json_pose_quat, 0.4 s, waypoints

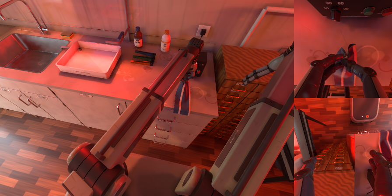R 531 -410 1155, 0 0 -100, 0 100 0, 126, tips 0 -75 146, 12 74 147, -12 74 147. L 654 -92 980, 1 0 -100, -3 -100 0, 0, tips 0 5 143, 12 -7 144, -12 -6 145. Camera 31 14 1615, 56 12 -82, 21 -98 0
{"right": {"position": [0.531, -0.410, 1.155], "rotation": [0.000, 0.000, -1.000, 0.000], "gripper": 0.126, "thumb": [0.000, -0.075, 0.146], "index": [0.012, 0.074, 0.147], "middle": [-0.012, 0.074, 0.147]}, "left": {"position": [0.654, -0.092, 0.980], "rotation": [0.000, 1.000, -0.016, 0.004], "gripper": 0.000, "thumb": [0.000, 0.005, 0.143], "index": [0.012, -0.007, 0.144], "middle": [-0.012, -0.006, 0.145]}}

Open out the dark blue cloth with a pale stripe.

{"right": {"position": [0.531, -0.409, 1.155]}, "left": {"position": [0.628, 0.002, 1.106], "rotation": [-0.002, 0.997, 0.000, 0.082], "thumb": [0.000, -0.011, 0.133], "index": [0.012, 0.007, 0.138], "middle": [-0.012, 0.008, 0.138]}}
